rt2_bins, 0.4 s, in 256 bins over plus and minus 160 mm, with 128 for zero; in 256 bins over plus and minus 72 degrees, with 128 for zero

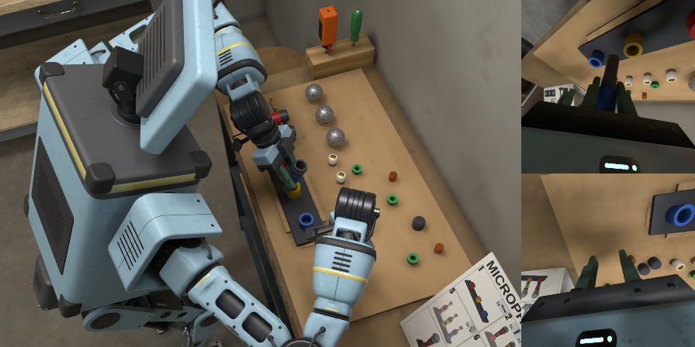R 400 -376 112, 0 0 -100, 9 100 0, 39. L 392 -153 139, 23 -50 -83, 82 56 -11, 29. Base. Camera 23 -818 1291, 22 52 -83, 88 -48 -6

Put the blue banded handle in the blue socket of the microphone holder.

0 128 128 128 128 128 128 166 117 88 126 115 108 119 254 128 128 128
